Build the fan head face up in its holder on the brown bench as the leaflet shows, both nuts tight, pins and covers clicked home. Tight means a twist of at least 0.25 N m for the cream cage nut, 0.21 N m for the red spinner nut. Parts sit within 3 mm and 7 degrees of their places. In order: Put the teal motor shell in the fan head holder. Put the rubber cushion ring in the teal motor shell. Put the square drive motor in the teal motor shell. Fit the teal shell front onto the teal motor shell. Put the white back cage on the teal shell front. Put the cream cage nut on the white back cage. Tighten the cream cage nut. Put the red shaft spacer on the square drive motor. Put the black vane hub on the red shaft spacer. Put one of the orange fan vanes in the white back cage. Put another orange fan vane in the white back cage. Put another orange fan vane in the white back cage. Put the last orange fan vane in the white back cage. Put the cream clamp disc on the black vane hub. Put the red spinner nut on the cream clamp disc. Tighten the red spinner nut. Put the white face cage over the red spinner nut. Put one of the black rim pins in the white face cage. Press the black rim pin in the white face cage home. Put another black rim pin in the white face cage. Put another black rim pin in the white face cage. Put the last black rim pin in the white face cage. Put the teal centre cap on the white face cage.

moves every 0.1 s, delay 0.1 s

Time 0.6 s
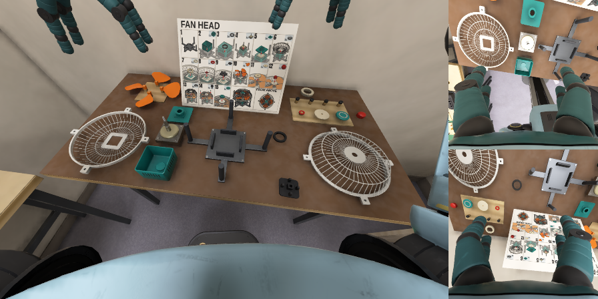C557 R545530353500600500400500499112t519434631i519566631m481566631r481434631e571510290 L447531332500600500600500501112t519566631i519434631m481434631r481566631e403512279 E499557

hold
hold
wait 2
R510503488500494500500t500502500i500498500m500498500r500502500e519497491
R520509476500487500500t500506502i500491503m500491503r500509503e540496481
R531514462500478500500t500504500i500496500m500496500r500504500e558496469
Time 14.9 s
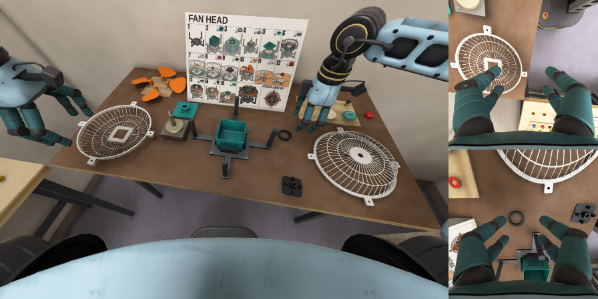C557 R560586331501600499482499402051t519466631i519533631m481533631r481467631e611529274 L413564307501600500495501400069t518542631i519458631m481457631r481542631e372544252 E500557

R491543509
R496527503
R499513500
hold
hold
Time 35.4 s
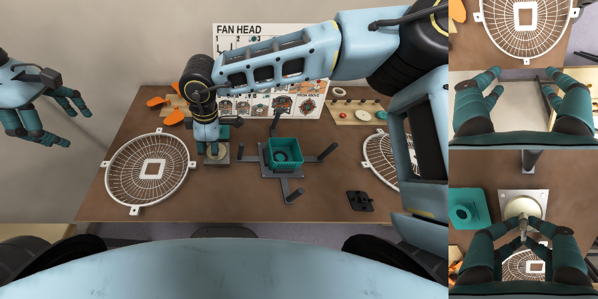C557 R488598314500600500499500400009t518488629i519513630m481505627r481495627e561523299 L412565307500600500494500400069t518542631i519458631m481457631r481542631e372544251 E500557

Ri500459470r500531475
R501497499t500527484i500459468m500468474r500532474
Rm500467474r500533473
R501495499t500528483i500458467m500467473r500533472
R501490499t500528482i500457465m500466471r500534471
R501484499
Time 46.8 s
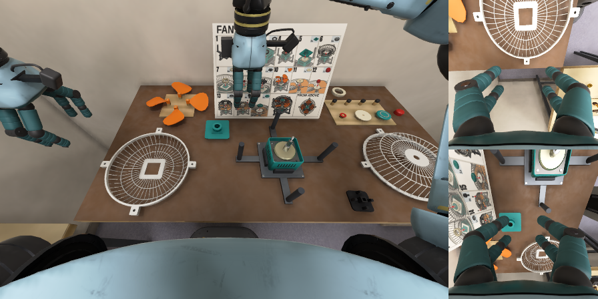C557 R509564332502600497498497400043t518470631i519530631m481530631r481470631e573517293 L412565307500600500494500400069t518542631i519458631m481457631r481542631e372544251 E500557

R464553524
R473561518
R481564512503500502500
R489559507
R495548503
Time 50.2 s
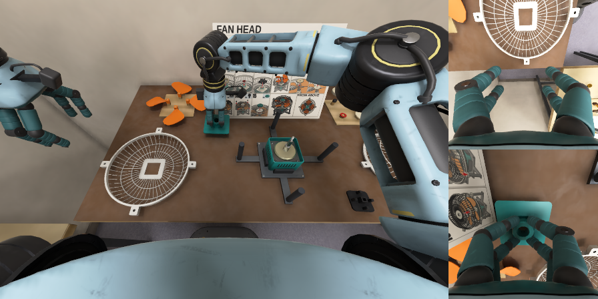C557 R493599343500600500498500400011t519487629i519514630m481513629r481487630e557533302 L412565307500600500494500400069t518542631i519458631m481457631r481542631e372544251 E500557

hold
Rt499511496i500480491m500483492
hold
Rr500518492
Rt499511496i501481491m501484492r501517492
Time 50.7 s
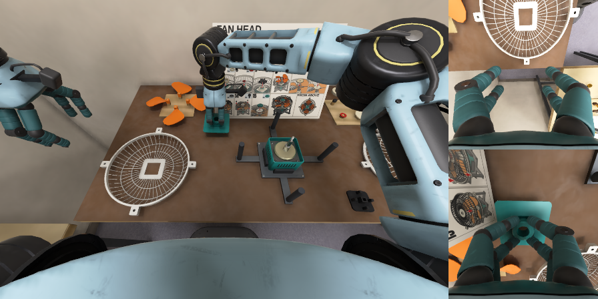C557 R492598343500600500498500400011t519487630i519514630m481513630r481487630e557532302 L412565307500600500494500400069t518542631i519458631m481457631r481542631e372544251 E500557

R502500499t499510496m501485493
Ri501482492r501516493
Ri501483492
Rt499509496i501483492m501486493r501515493
Ri501483492r501515493
Rm501486494
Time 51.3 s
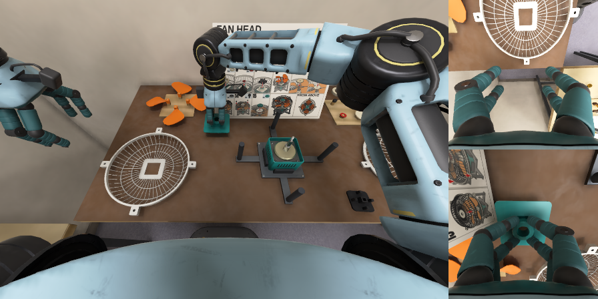C557 R493598343500600500498500400011t519487630i519514630m481513630r481487630e557533302 L412565307500600500494500400069t518542631i519458631m481457631r481542631e372544251 E500557

R505492497t500510496i501483492m501485493r501516493
R511478492t500511496i501482492m501484493r501517493
R522465486i501481491r501517492
R535458478500499500500t499512495i501480490m501482492r501519491e537473487
R545458472t499513494i501477488m501480490r501521489
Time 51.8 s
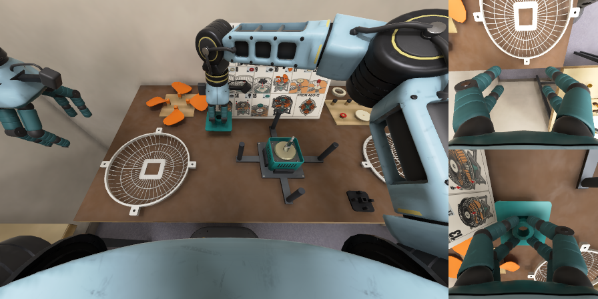C557 R496592341500600500498500400011t519486630i519514630m481513630r481487630e561529301 L412565306500600500494500400069t518542631i519458631m481457631r481542631e373544251 E500557

R552461468499499499500t499515494i501475487m501478489r501523488
R555465466t499515493i501475486m501477488r501524487
R557469465i501475486m501477488r501524487
R558473464m501478488
R559477463498499499500
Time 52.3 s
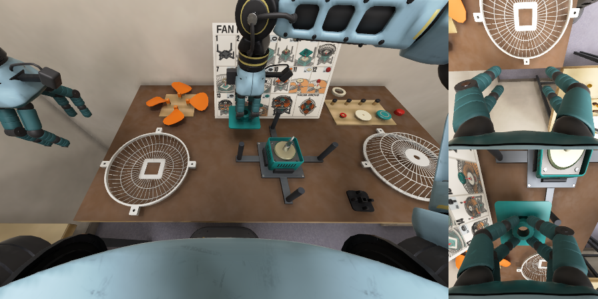C557 R514578330500600501499501400010t519487630i519513630m481513629r481487629e583520291 L412564307500600500494500400069t518542631i519458631m481457631r481542631e372544251 E500557

R560484463
R560493463e550510461
R551506468
R536520477
R520530487
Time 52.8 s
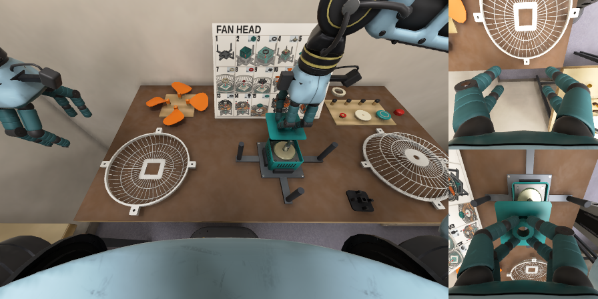C557 R540571314500600500500500400010t519487630i519513630m481513629r481487629e606523275 L412565307500600500494500400069t518542631i519458631m481457631r481542631e372544251 E500557

R508534494
R503528498
hold
R501506499500500499500
Rt499513495i501478489m501481491r501521490
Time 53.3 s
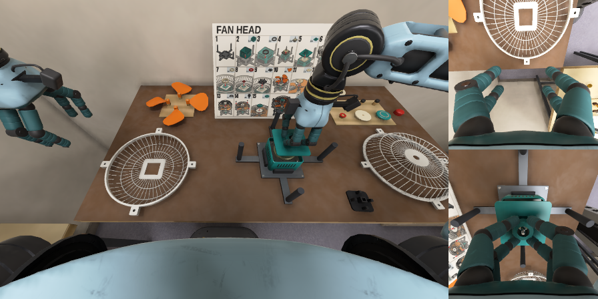C557 R545583311501600499500499400010t519487629i519513630m481513629r481487629e611529273 L412565307500600500494500400069t518542631i519458631m481457631r481542631e372544251 E500557

Rt499509497i501483492m501485494r501516493
Ri501483492m501485494r501516493
Ri501483492m501486493r501516492
Ri501484493m501486494r501516493
hold
Ri501484493m501487494r501515493
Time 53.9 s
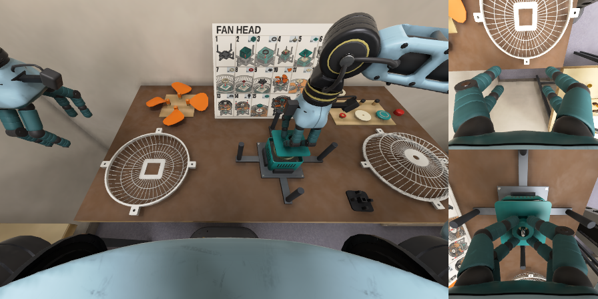C557 R545583311502600499500499400011t519486630i519513630m481513630r481487630e610528273 L412565307500600500494500400069t518542631i519458631m481457631r481542631e372544251 E500557

hold
Rt499509496i501485493m501487494r501515493
Rt499509497i501485494m501487495r501515494
Ri501485494m501487495r501514494
Ri501484493m501487494r501515493
Ri501484493m501487495r501514494
hold
Rt499508497i501485493m501488495r501513494
Ri501485494m501488495r501513494
Ri501486494m501488495r501513495
Ri501486494m501488495r501513495
Ri501486494m501489495r501513495
Rt499507497i501486494m501489495r501513494
R500500499i501486494m501489495r501513494
R499506499i501486494m501489495r501513494
R499513499t500508497i501485493m501488495r501513494
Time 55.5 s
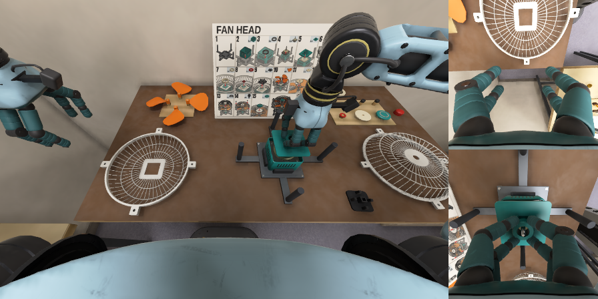C557 R545583311502600499500499400012t519486630i519514630m481513630r481487630e610528273 L412565307500600500494500400069t518542631i519458631m481457631r481542631e372544251 E500557

R499517499i501484493m501487495r501514494
R500516499t500509497i501484493m501487495r501514494
R500512499t499511496i501481491m501484493r501517492
R501509499t499509497i501484493m501487495r501515494
R501510499t499508497i501484493m501487495r501514494
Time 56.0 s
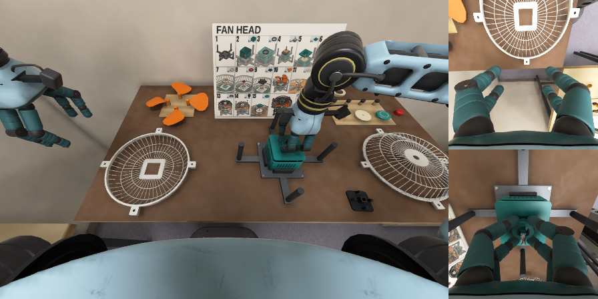C557 R544589311502600499500499400011t519486630i519514630m481513630r481487630e610530274 L412565307500600500494500400069t518542631i519458631m481457631r481542631e372544251 E500557

R501511499i501485493m501488495r501514494
R500509499i501485493m501488495r501514494
Ri501484493m501487495r501514494
R500503499t499510496i501482492m501485493r501516492
R500501500t499512495i501479490m501482492r501519491
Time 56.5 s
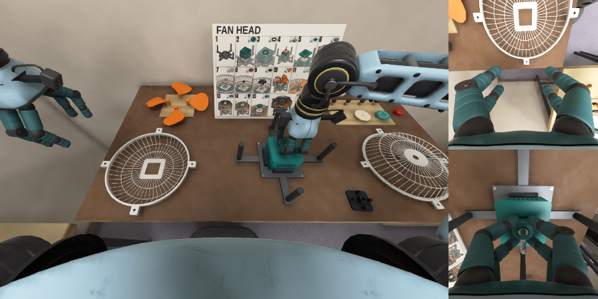C557 R545592311502600499500499400011t519486630i519514630m481513630r481487630e611532275 L412565307500600500494500400069t518542631i519458631m481457631r481542631e372544251 E500557

R500499500t499513495i501478489m501481491r501520490
R500498499i501477489m501481491r501521490e499496499
R500497499i501477489m501481491r501521490
Ri501477489m501481491r501520490
Rt499511495i501480490m501483492r501518491
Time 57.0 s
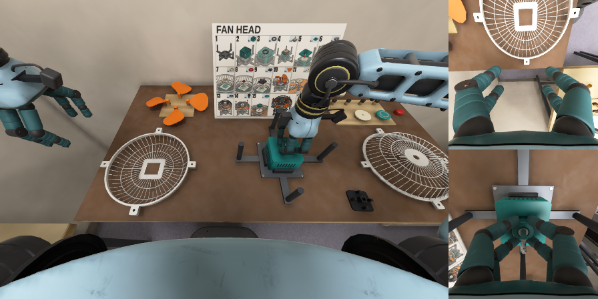C557 R544592311502600499500499400011t519487630i519514630m481513630r481487629e610531274 L412565307500600500494500400069t518542631i519458631m481457631r481542631e372544251 E500557

Ri501478489m501482491r501519490
Ri501479490m501483492r501519491
Ri501479490m501483492r501518491
Ri501479490m502483492r501518491
Rt499509497i501484493m501487495r501514494
R500499499t500503499i500494498m500495498r500505498
Rt500499500i500501500m500501500r500499500
Rt500497500i500503500m500503500r500497500
Rt500495500i500505500m500505500r500495500
Rt499489500i500511500m500511500r500489500
Rt499488501i500512500m500512501r500488501
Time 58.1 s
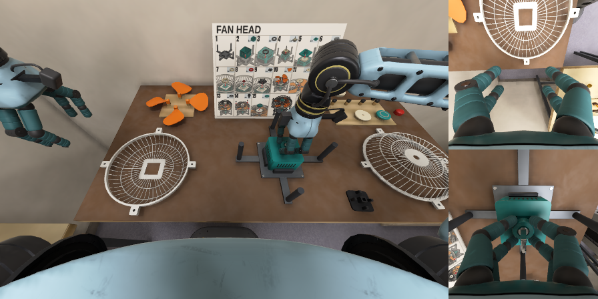C557 R544592311502600499500499400018t519483630i519517631m481516630r481484630e610530274 L412565307500600500494500400069t518542631i519458631m481457631r481542631e372544251 E500557

Rt500493501i500507500m500508501r500492501
Rm500503501r500497501
Rt500501500
Ri500499500
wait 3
R497488499 L498503498500490500500m500501500
R492477498t500499500i500501500r500499500 L496508497500479500500t500497500i500503500m500503500r500497500
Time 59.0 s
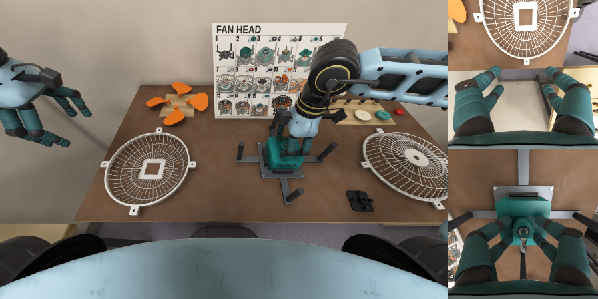C557 R544591311502600499500499400036t519474631i519526631m481526631r481474631e610530274 L412565307500600500494500400069t518542631i519458631m481457631r481542631e372544251 E500557

R481469496 L493512496500466500500t500493499i500511499m500511499r500489499
R470470495m500501500 L492514496500458500500t500496500i500504500m500504500r500496500
R460476494 L491515497500453500500t500495500i500506500m500507500r500494500
R455483493500500501500 L492515497500451500500t500486498i500518497m500518497r500482497
R453490492e464481521 L493514497500451500500t500497500i500505500m500505500r500495500
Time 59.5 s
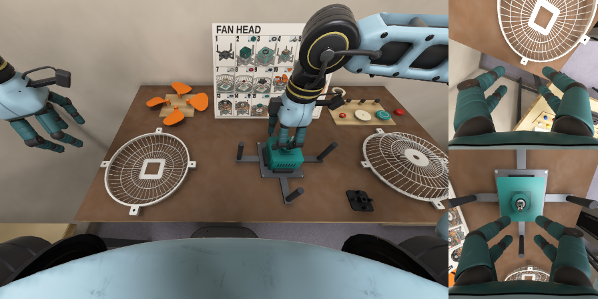C557 R534580310502600499500499400037t519473631i519527631m481527631r481473631e604524278 L409570306500600499546499411055t518536631i519465631m481465631r481535631e371547248 E500557

R452494492t500499500i500501500m500501500r500499500 L494513496500451501500t500491499i500514498m500513498r500486498
R451497492 L495513496500451501500t500504501i500494501m500494501r500506501
R451499492 L496513497500450501500t500500501i500496501m500496501r500504501
R451502492501501501500 L496512498500450500500r500506501
R451505492m500501500 L496512498501450500500t500498500i500499500m500499500r500501500
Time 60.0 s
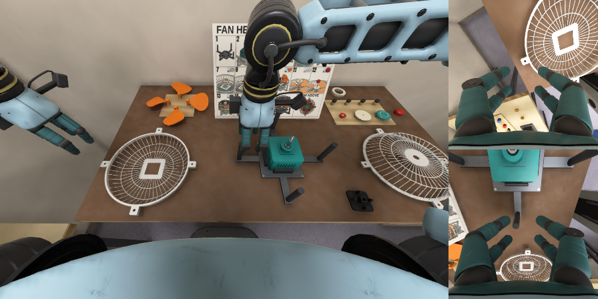C557 R515578307502600499500499400039t519472631i519527631m481527631r481473631e588517288 L406576305500600499591500458043t518530631i519472631m481472631r481528631e371549244 E500557

R451508492 L496512497501451500500i500501500m500501500r500499500
R452511492500500502500 L497513497500451501500
R454514493 L497513497500451500500t500496499i500507499m500507499r500493499
R456518493 L498513498500450500500t500499500i500501500m500501500r500499500
R460525494e459506507 L498513498500450500500e500506494
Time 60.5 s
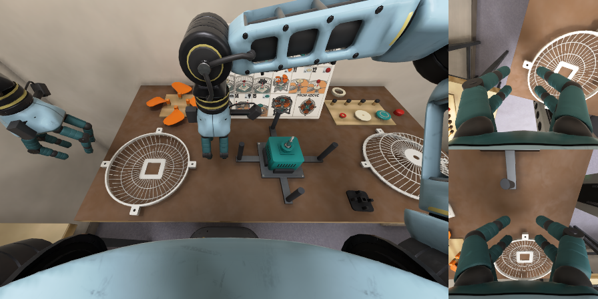C557 R492582304502600499499499400039t519472631i519528631m481528631r481473631e569516294 L404582304500600500593500537038t518527631i519473631m481473631r481527631e371551240 E500557

R465531494501501502500 L498514498500450500500
R476533496 L498514498500451501500
R487531497 L498515498500451501500
R496521499501500501500 L499517498500451501500
L500518499501453500500
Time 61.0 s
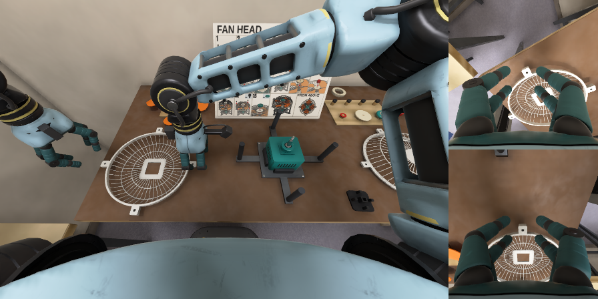C557 R480595302501600500498500400039t519472631i519528631m481528631r481473631e554520297 L403589304500600499544500590039t518528631i519472631m481472631r481528631e371553238 E500557

L500519498500463500500
L500518498500475500500
R501500499 L501513499500487500500
L501507499
hold
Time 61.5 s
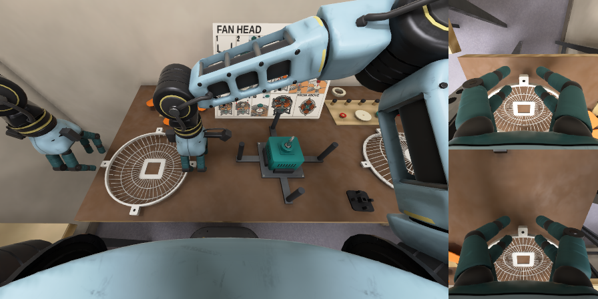C557 R480596302500600500499500400039t519472631i519528631m481528631r481473631e554521298 L403596304500600499502501600039t518528631i519472631m481472631r481528631e371553236 E500557

hold
hold
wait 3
R500504500 L500504500
R500510500 L500509500
R500515500 L499515500
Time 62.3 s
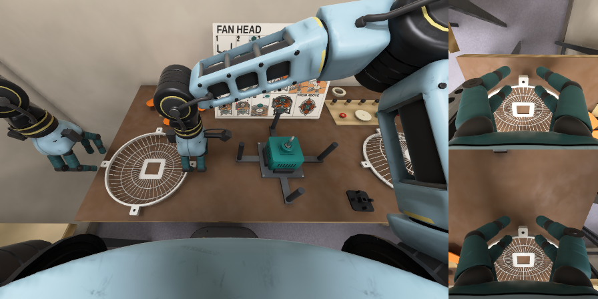C557 R480597303500600500499500400039t519472631i519528631m481528631r481473631e554521298 L402597304500600500502500600039t518528631i519472631m481472631r481528631e371553235 E500557

R500517500 L500517499
R501515499 L500515499501500501500
R501512499t500506500i500495500m500494500r500506500 L501511499t500494500i500506500m500506500r500494500e501505498
R501507499t500512500i500488500m500488500r500512500 L501507499t500488500i500512500m500512500r500488500
R501504499t500512500m500488500r500512500 Lt500488500i500512500m500512500r500488500
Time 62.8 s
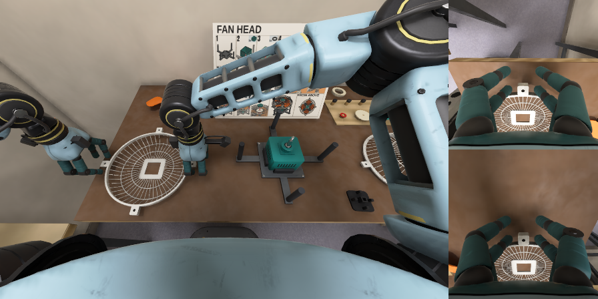C557 R480603303500600500499500400038t519473631i519527631m481527631r481473631e552523299 L402603304500600500502500600038t518527631i519473631m481473631r481527631e371554234 E500557

R501502499t500511500i500488500m500487500r500512500 L501502499t500489500i500512500m500512500r500488500
Rt500505500i500495500m500494500r500505500 Lt500496499i500507498m500507498r500493498
Rt500504500i500495500m500500499r500500499 Lt500487494i500521490m500522490r500478490
Rt500504498i500495498m500492497r500508497 L501499499t500484491i500526485m500529484r500471484
R501499500t500513493i500480490m500476488r500524489 L501498499t500478486i500532477m500539473r500461473
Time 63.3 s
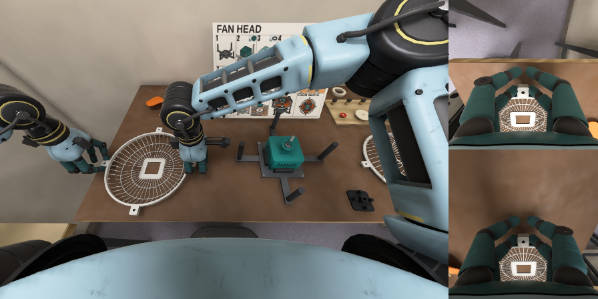C557 R480604303500600500498500400009t519488631i519513631m481517632r481483631e552524299 L402604304500600500502500600000t518508628i519494627m481485631r481515631e371554234 E500557

R501497499t500523486i500466477m500461475r500539476 L501496499t500478485i500530475m500543466r500457466
R501493499t500526481i500463468m500453462r500546463 L501492499i500530475m500543466r500457466
R501488499t500524484i500466471m500454463 L501488499m500543466
R501483499i500467472 L501483499r500457466
R501480499t500523485 L501480499
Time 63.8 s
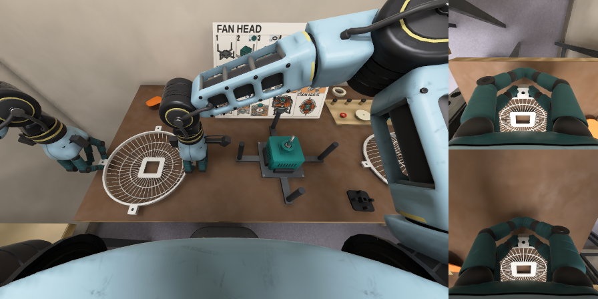C557 R480602303500600500499500400000t519495627i519504627m481515631r481486631e553523299 L402601304500600500502500600000t518506627i519497626m481485630r481514630e371554234 E500557

R501481499 L501481499
R501484499 L501485499
L501490499
hold
hold
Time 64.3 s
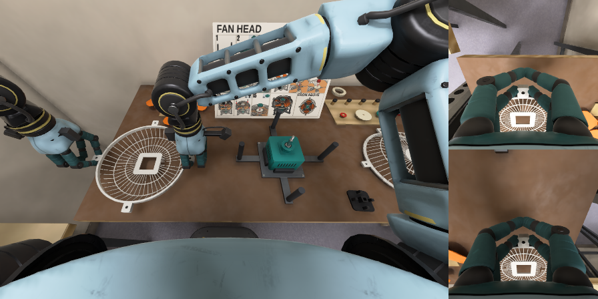C557 R480595303500600500498500400000t519495627i519504627m481515631r481486631e554520298 L402595304500600500502500600000t518506627i519497626m481485630r481514630e371554235 E500557

R501499499
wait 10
R513489500 L513489500
R526478501 L526478502
R541466503 L541465503
R549460503 L549459503
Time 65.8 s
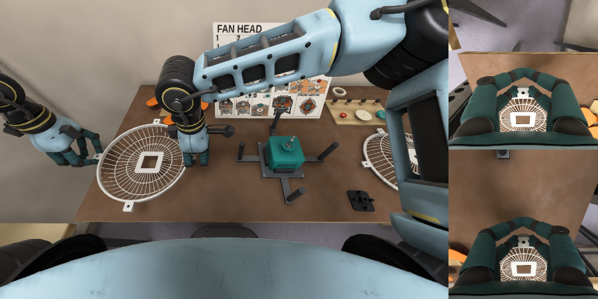C557 R483592303500600500499500400000t519495627i519504627m481515631r481486631e558519297 L406592304500600500502500600000t518506627i519497626m481485630r481514630e371553238 E500557

R553456503 L553456503
R554456503 L554457503e510471546
R557459503 L557461504
R560465503499500499500 L560466504499500499500
R564474504 L564474504
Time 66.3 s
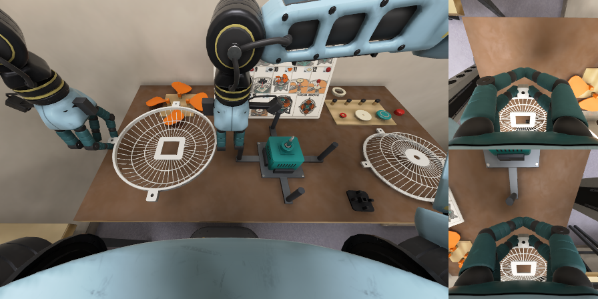C557 R502577304499600501499501400000t519495627i519504627m481515631r481486631e580514290 L424577306499600501502499600000t518506627i519497626m481485630r481514630e374543256 E500557

R567482504 L567481504
R569489505e552516469 L568490504e535471547
R570495504e549520466 L569495504e540473544
R570498504e545523465 L569498504e545475542
R570499503e541527464 L569500504e549479540
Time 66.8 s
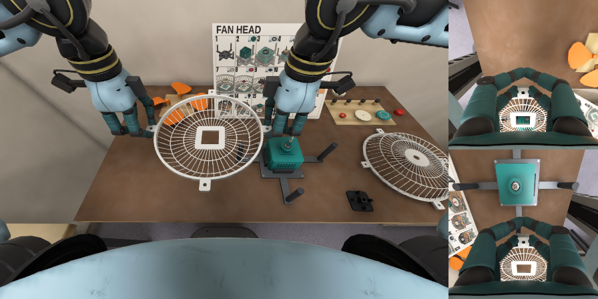C557 R532568307499600500498500400000t519495627i519504627m481515631r481486631e602520277 L454568308499600500502500600000t518506627i519497626m481485630r481514630e387530277 E500557

R570499504e536528464 L569500505
R569500504e531528464 L569500505
R569500504 L569500505
R568500504 L568500505
R565501504 L564502504
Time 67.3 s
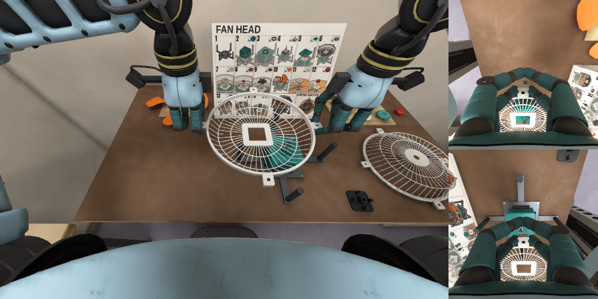C557 R561568309499600500498500400000t519495627i519504627m481515631r481486631e618532261 L483568310498600499502501600000t518506627i519497626m481485630r481514630e410521292 E500557

R559505503 L558506504
R541516502 L540517503
R521527500 L521528502
R506533499 L505534501
R499532499 L498533500
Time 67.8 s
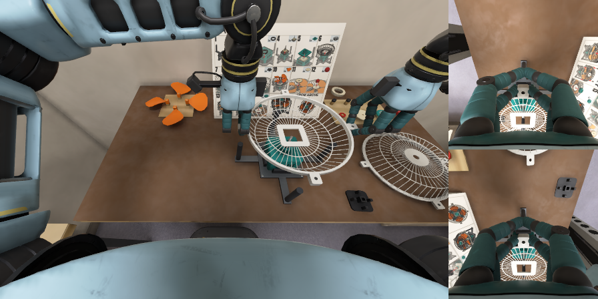C557 R582573310499600500498500400000t519495627i519504627m481515631r481486631e623542250 L505573311499600499502501600000t518506627i519497626m481485630r481514630e430521299 E500557

R499522499 L498522499
R500511499 L499511499
hold
hold
hold
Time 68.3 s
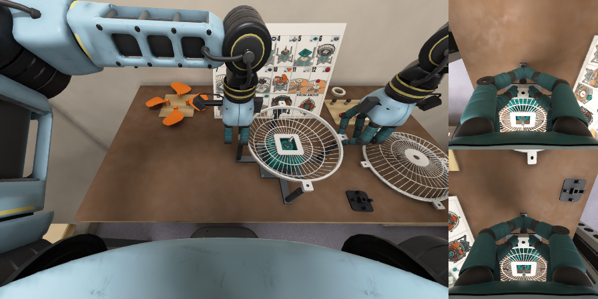C557 R583582310500600500498500400000t519495627i519504627m481515631r481486631e624545248 L506582311500600500502500600000t518506627i519497626m481485630r481514630e430525300 E500557

hold
hold
L498499499
L497499499
hold
hold
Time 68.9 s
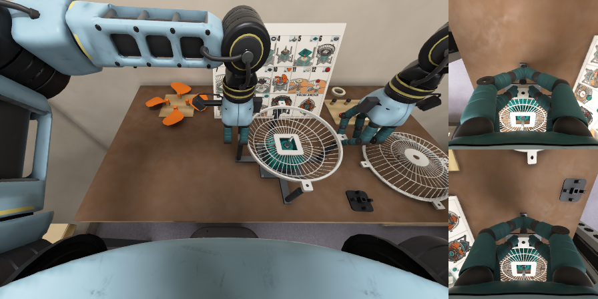C557 R583582310500600500498500400000t519495627i519504627m481515631r481486631e624545248 L505582311500600500502500600000t518506627i519497626m481485630r481514630e429525300 E500557

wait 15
R499501499 L498501499
R499502499 L498503499
R499504499 L498505499
R500505499 L498506499
R499506500499500499500 L497509499499500499500
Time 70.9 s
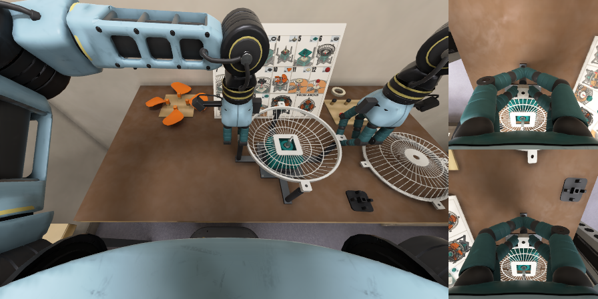C557 R583582310500600500499500400000t519495627i519504627m481515631r481486631e624545248 L505582311500600500502500600000t518506627i519497626m481485630r481514630e429525300 E500557

R499507500498500498500 L497511500498500498500
R498505501497500497500 L496512501498500497500
R498504501 L496510501498500498500
L497506500
R500501498 L499502498
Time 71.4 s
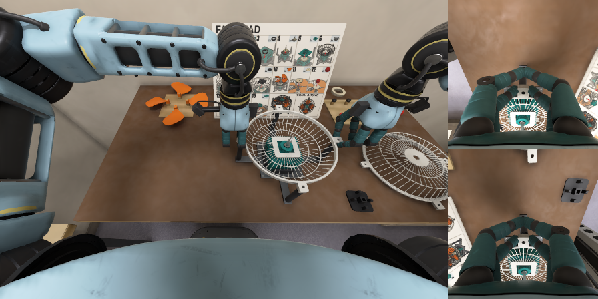C557 R582585311502600497499497400000t519495627i519504627m481515631r481486631e623545250 L505587312502600497502503600000t518506627i519497626m481486630r481514630e428528301 E500557

R502500496 L501500497
R503500496 L501500496
R503501496501500500500 L501500496501500501500
R502502497501500501500
R501503498502500502500 L499499498502500502500
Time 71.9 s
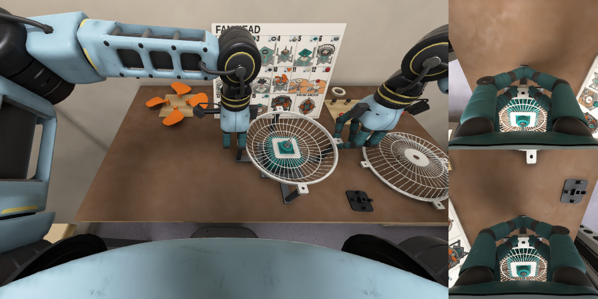C557 R583586310502600497499497400000t519495627i519504627m481515631r481486631e624545249 L505588311502600497502503600000t518506627i519497626m481485630r481514630e428528301 E500557

R500504499 L499499499502500502500
L498499500
R498501500 L497500500
hold
L497500500
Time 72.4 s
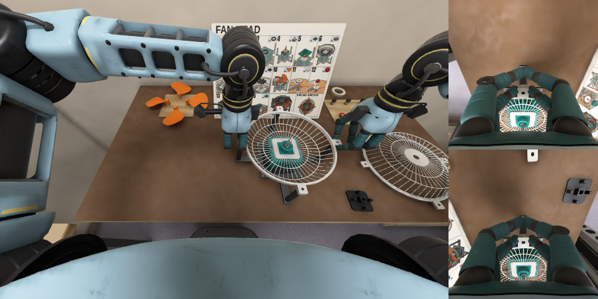C557 R583587310500600499499499400000t519495627i519504627m481515631r481486631e624547248 L505587311500600499501501600000t518506627i519497626m481485630r481514630e429527301 E500557

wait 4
Rt500519488i500471477m500458469r500541470 Lt500483489i500526480m500539471r500461471
Rt500505497i500488493m500475487r500524487 Lt500495498i500510495m500523488r500477488
Rt500489503i500510502m500498498r500501498 Lt500510503i500489504m500501499r500499499
Rt500484504i500517504m500506500r500493500 Lt500514505i500482506m500494501r500507501
Ri500516504m500507500r500493500 Lt500513504i500483505m500494501r500507501
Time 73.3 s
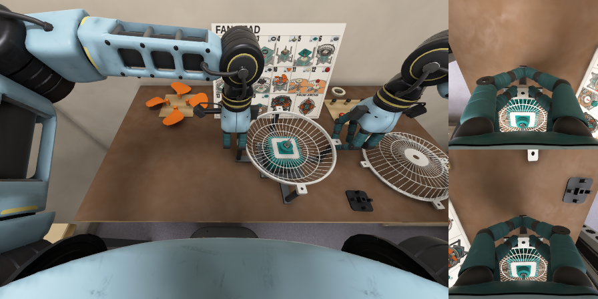C557 R583587310500600499499499400001t519490628i519507627m481516631r481484630e624546248 L505587311500600499501501600001t518511628i519494627m481483631r481516630e429527301 E500557

Rt500492502m500506500r500493501 Lm500494501r500507501
Rm500503500r500497500 Lt500503500m500497500r500503500
R499499499501500500500t500498500i500503500r500498500 Lm500499500
Rt500495500i500506500m500504500r500496500 Lt500505500i500494500m500496500r500504500
R499498499 L499499499
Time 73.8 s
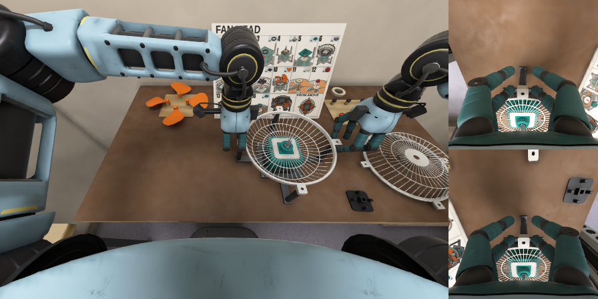C557 R583587310500600499499499400027t519478631i519521631m481522631r481478631e624546248 L505587311500600499501501600026t518521631i519479631m481478631r481522631e429527301 E500557

hold
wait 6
R498499499
hold
hold
R498499499
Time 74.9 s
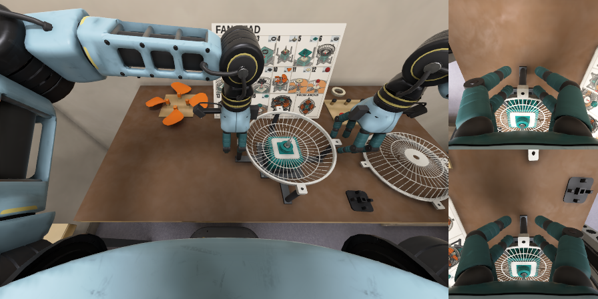C557 R583587310500600500499500400036t519474631i519526631m481526631r481474631e624546248 L505587311500600499502501600036t518526631i519474631m481474631r481526631e429527301 E500557

hold
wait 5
R500487501500504500500 L488490498
R501476504500508500500 L474480497
R502469509500514500500 L457474497
R503471514501519500500 L444474496
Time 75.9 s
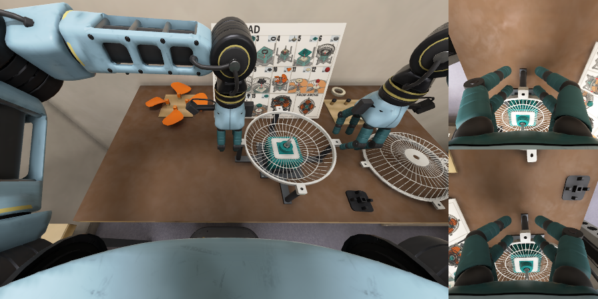C557 R583583311500600500493500400036t519474631i519526631m481526631r481474631e623545249 L500584311500600500502500600036t518526631i519474631m481474631r481526631e425526300 E500557

R505475519501522500500e494484514 L437477495e445495475
R507479522501522500500 L434480495
R508481524501522500500 L433483494
R509483524501520499500 L433485495
R506488518501514499500 L432486495
